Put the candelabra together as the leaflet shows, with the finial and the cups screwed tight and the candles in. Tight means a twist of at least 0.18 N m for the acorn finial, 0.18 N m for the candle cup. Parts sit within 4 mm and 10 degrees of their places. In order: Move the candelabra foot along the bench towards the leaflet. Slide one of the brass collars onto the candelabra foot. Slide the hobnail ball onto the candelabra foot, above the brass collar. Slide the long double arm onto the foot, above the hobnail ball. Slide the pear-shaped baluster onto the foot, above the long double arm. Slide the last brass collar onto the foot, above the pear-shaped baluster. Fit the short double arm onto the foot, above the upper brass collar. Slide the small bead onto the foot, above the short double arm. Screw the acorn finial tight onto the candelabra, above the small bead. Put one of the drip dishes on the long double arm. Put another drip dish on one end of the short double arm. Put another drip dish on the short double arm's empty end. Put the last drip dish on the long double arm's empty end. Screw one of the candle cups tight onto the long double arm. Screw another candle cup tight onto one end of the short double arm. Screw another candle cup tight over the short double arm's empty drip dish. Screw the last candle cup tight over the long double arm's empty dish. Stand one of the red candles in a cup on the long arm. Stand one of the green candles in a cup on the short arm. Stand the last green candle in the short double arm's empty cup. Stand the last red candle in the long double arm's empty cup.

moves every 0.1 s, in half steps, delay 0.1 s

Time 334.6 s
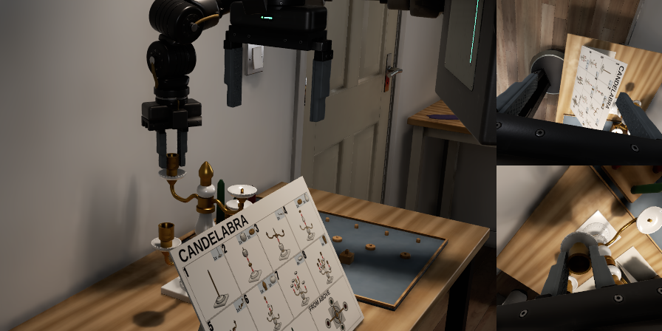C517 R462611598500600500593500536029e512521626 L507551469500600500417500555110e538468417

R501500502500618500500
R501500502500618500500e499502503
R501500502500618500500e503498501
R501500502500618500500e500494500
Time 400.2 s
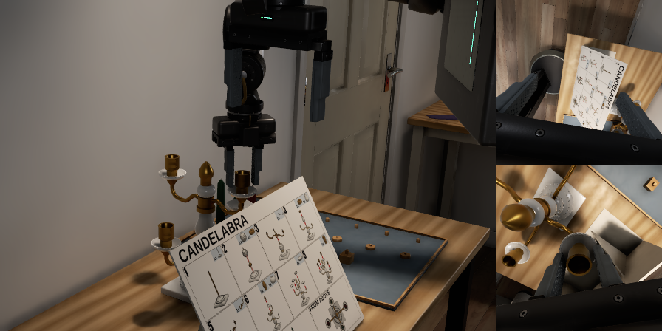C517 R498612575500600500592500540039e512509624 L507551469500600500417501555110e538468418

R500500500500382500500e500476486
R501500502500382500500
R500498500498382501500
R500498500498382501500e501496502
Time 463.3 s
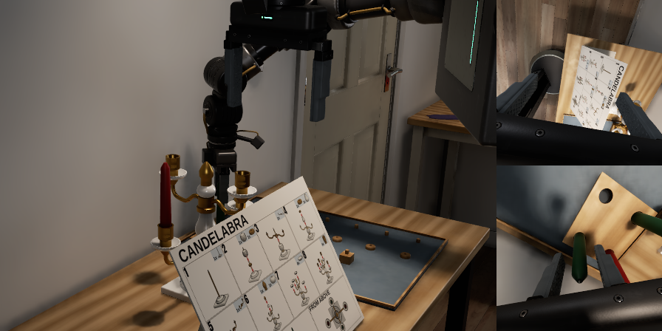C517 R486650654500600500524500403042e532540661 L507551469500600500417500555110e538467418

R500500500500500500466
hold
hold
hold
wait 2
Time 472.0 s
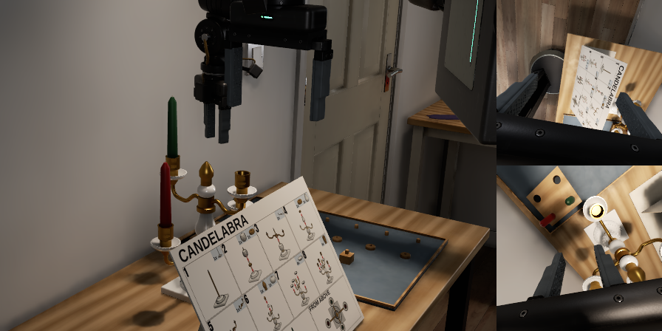C517 R485605619500600500562500422041e525504653 L507551469500600500417500555110e538467418

R543604543500456500500e524582544
R534598533500466500500e519580528
R519578518500478500500e512566514
R509550506e506548506
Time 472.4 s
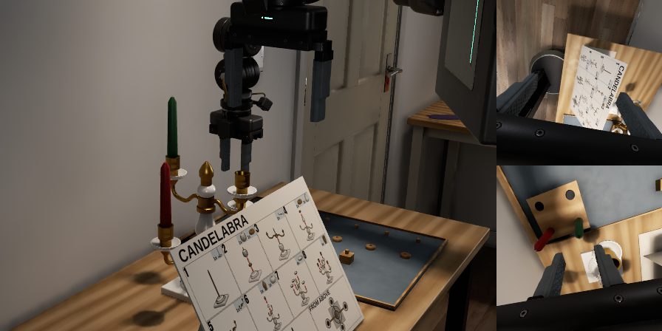C517 R494626628500600500583500444041e530521662 L507551469500600500417501555110e538467418

R503526501501496502500e504524502
Re499506498
hold
hold
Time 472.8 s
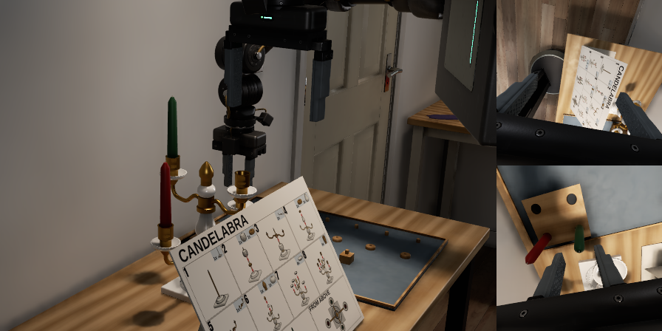C517 R496633629500600500586500449041e531527663 L507551469500600500417500555110e538467418

hold
R499526498
R498552497
R499568496
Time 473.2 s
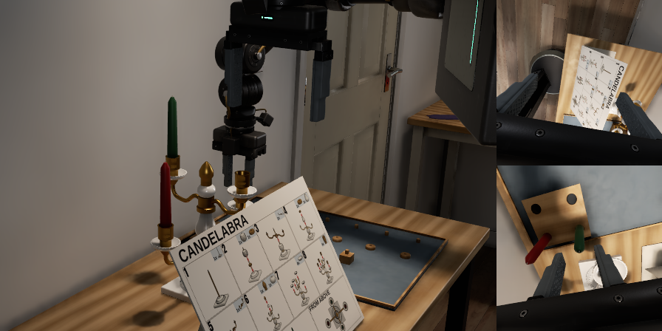C517 R495634629500600500586500449041e531528662 L507551469500600500417500555110e538467418

R496562498
R498552501
R500534500
R500518500
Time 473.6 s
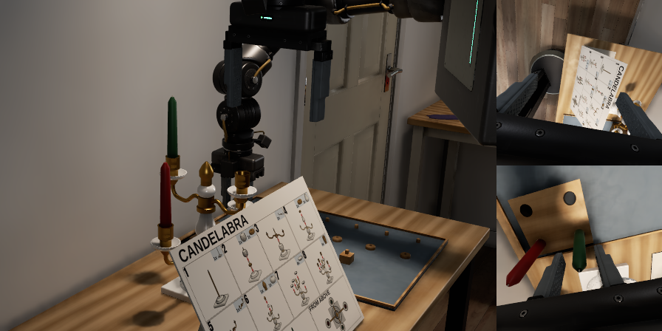C517 R495647628500600500586500449041e529537659 L507551469500600500417500555110e538467418

hold
hold
hold
R500500500500500500466
hold
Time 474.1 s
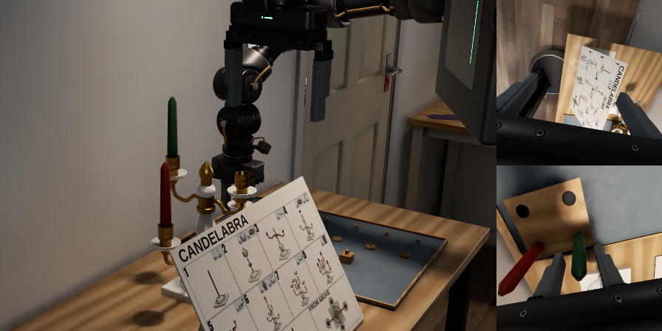C517 R495649628500600500586500449041e529538658 L507551469500600500417500555110e538467418

hold
hold
hold
hold
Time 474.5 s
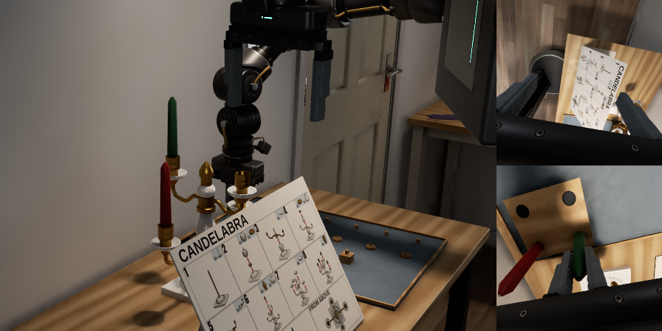C517 R495649628500600500586500449017e529538658 L507551469500600500417500555110e538467418

R500486500
R500464500
R500448500
R502442499e504458514
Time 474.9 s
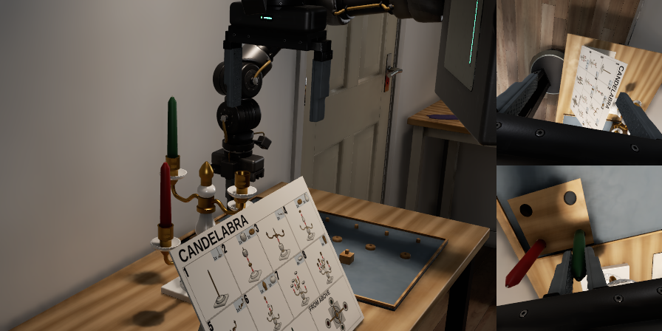C517 R495645628500600500586500449017e529536659 L507551469500600500417501555110e538467418

R500454500e500464507
R500476500
R500494500
hold
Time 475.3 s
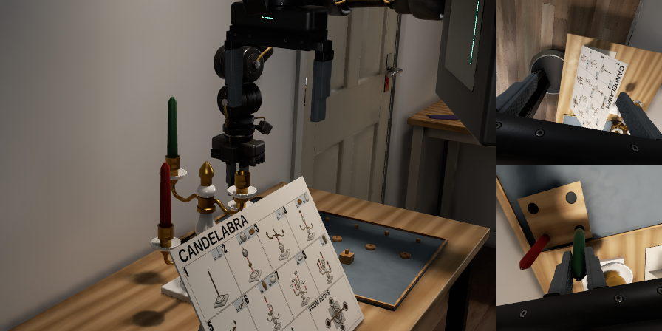C517 R495638628500600500586500449017e530530661 L507551469500600500417500555110e538467418

R500500500
hold
hold
R486478507
R469454511
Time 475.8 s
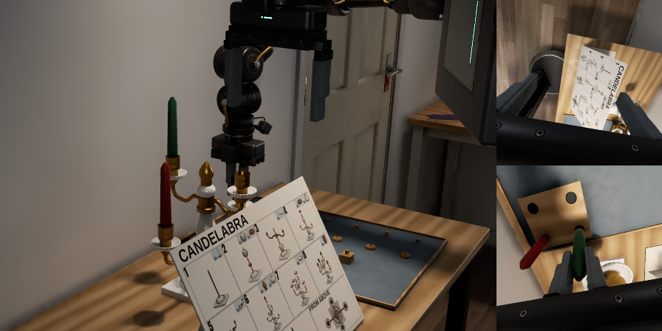C517 R495638628500600500586500449017e530530661 L507551469500600500417500555110e538467418

R453418502
R449392481
R456374452e477422469
R471370428e475418459
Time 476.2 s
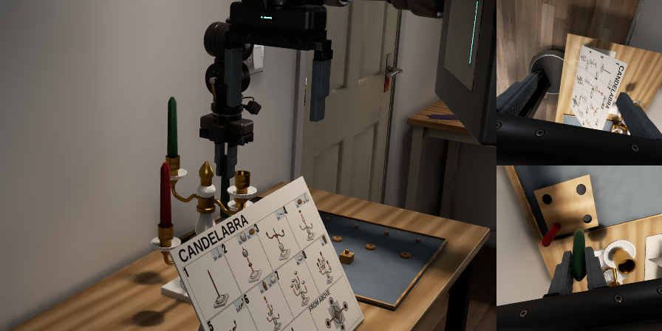C517 R487623628500600500586500449017e528522660 L507551469500600499417501555110e538467418

R491376410e477422455
R505382403e481426453
R520396396e482418444
R526402391e485418438
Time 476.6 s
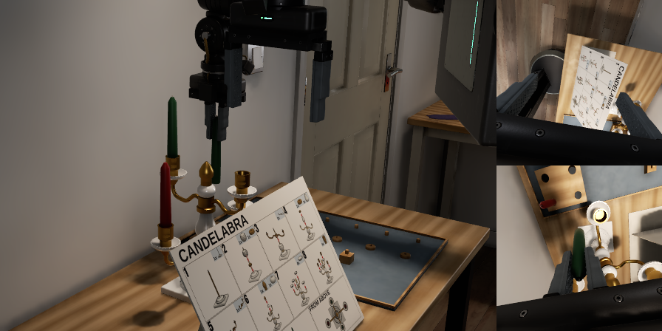C517 R484598612499600500586501449017e524506652 L507551469500600500417501555110e538467418

R536412388e488420431
R542420386e492424426
R547438390e491438429
R546460402e491464439
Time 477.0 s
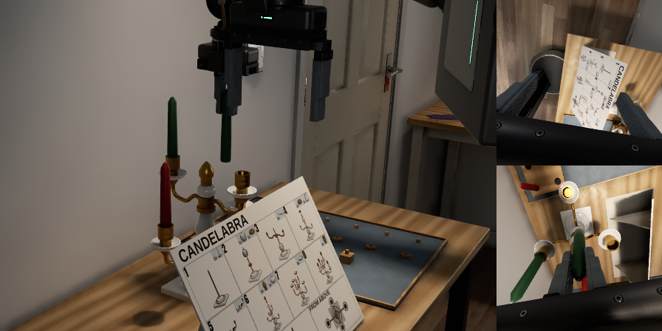C517 R490580590499600501586501448017e522490638 L507551469500600499417501555110e538467418

R534490432e488490457
R521510460
R509516484
hold
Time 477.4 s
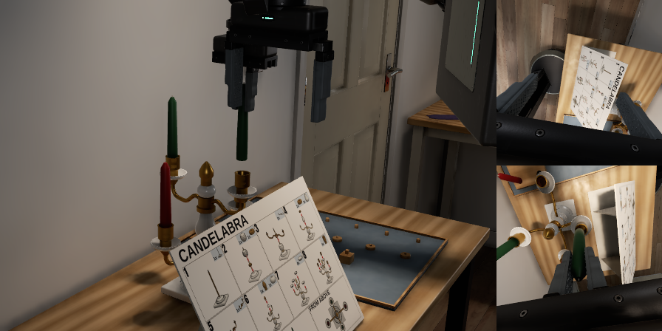C517 R498576575500600501586501449017e519486628 L507551469500600500417500555110e538467418

hold
hold
hold
R502514499
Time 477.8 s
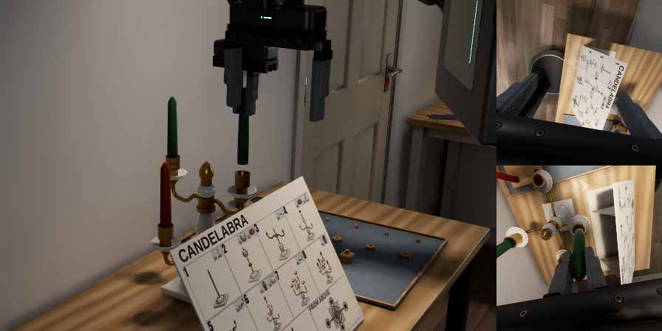C517 R498577575500600500586500449017e519486628 L507551469500600500417501555110e538467418

R500528500
R501534502
R498528501
R500516500
